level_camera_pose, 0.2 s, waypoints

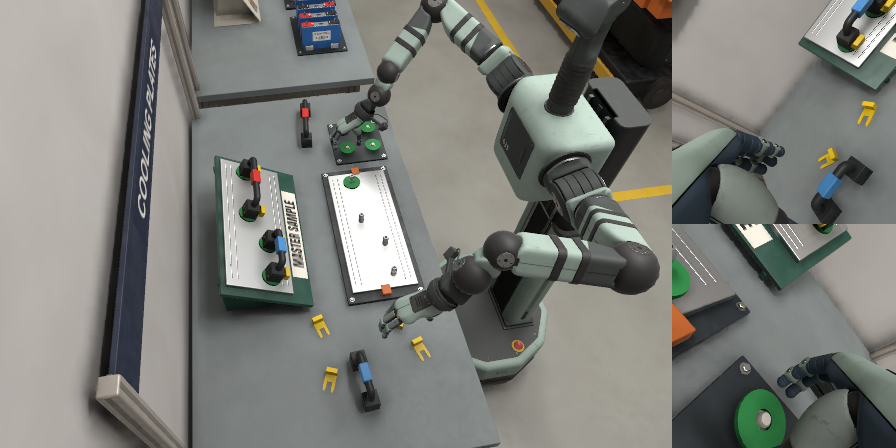R 40 1161 1199, 0 100 0, -99 0 -17, 63, tips 12 2 104, 20 77 105, 5 77 105, -9 34 56. L 149 957 472, 0 100 0, 99 0 17, 81, tips 13 10 103, 18 -89 104, 3 -89 105, -11 -90 102. Base. Camera 1199, 0 80 60, 100 0 0
R510790550500600500401500483063t500500500i500500500m500500500r500500500 L537739368500600500599500517081t500500500i500500500m500500500r500500500 B500500500

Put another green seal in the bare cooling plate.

R510793550500600500401500483063r500500499
